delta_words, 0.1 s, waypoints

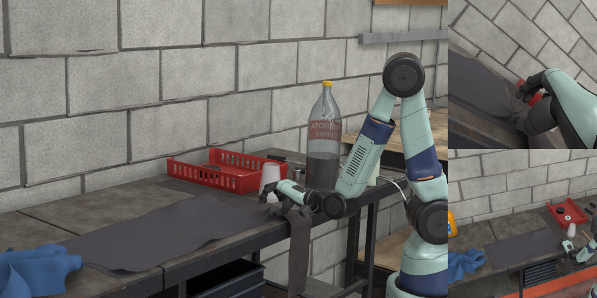R 141 588 1882, -56 66 49, -50 -75 44, 28, tips 15 25 124, 23 68 126, 6 68 125, -10 41 66, -21 39 60. Camera 1524, 1 22 98, 100 -2 0

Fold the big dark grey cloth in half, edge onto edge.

R right 12 near 12 ccw 1 open 1t500500500i500500500m500500500r500500500l499500500
